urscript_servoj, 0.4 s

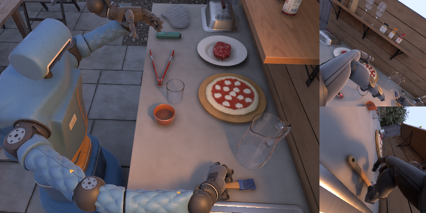R joints -66 143 68 43 -19 50 63, 800 -307 24, 66 8 -74, 4 99 15, 29, tips 17 15 108, 27 78 109, 6 44 75, -13 41 66. L joints 110 36 -34 129 57 -110 133, 497 138 339, 60 -73 -34, -77 -64 0, 96, tips 17 13 122, 29 -106 124, 6 -107 125, -18 -107 121. Torso joints 205. Camera 586 -653 840, -3 64 -77, 100 5 0
servoj([-1.1510, 2.5023, 1.1842, 0.7518, -0.3393, 0.8807, 1.1002]) # right
rq_move(177) # right
set_thumb([0.017, 0.015, 0.108]) # right
set_index([0.027, 0.078, 0.109]) # right
set_middle([0.006, 0.044, 0.075]) # right
set_ring([-0.013, 0.041, 0.066]) # right
servoj([1.9177, 0.6297, -0.5911, 2.2599, 0.9889, -1.9137, 2.3249]) # left
rq_move(0) # left
set_thumb([0.017, 0.013, 0.122]) # left
set_index([0.029, -0.106, 0.124]) # left
set_middle([0.006, -0.107, 0.125]) # left
set_ring([-0.018, -0.107, 0.121]) # left
set_torso([0.205])

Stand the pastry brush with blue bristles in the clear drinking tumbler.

servoj([-1.1506, 2.4981, 1.1455, 0.7666, -0.2935, 0.8623, 1.0708]) # right
rq_move(178) # right
set_thumb([0.017, 0.015, 0.109]) # right
set_index([0.026, 0.078, 0.109]) # right
set_middle([0.006, 0.043, 0.075]) # right
